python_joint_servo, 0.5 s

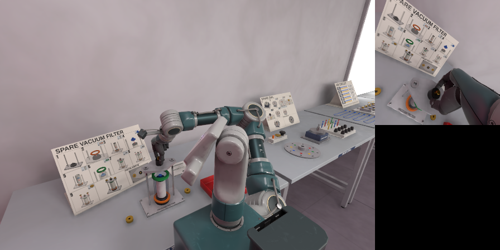R joints 131 30 -95 113 93 -85 82, 461 9 226, -1 1 -100, 100 0 -1, 13, tips 15 27 124, 16 66 125, 7 45 63, -10 42 56, -22 42 51. Torso joints 564. Base. Camera -204 253 657, 80 -47 -37, -51 -86 -2
arm.servo_j([2.290, 0.529, -1.665, 1.966, 1.615, -1.487, 1.435])
arm.gripper.move(0.013)
arm.move_thumb(0.015, 0.027, 0.124)
arm.move_index(0.016, 0.066, 0.125)
arm.move_middle(0.007, 0.045, 0.063)
arm.move_ring(-0.010, 0.042, 0.056)
arm.move_little(-0.022, 0.042, 0.051)
torso.move(0.564)
base.move(0.000, 0.000, 0.000)

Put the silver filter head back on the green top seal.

arm.servo_j([2.288, 0.531, -1.679, 1.980, 1.601, -1.472, 1.448])
arm.gripper.move(0.000)
arm.move_thumb(0.017, 0.044, 0.119)
arm.move_index(0.018, 0.047, 0.119)
arm.move_ring(-0.010, 0.043, 0.056)
arm.move_little(-0.021, 0.041, 0.051)
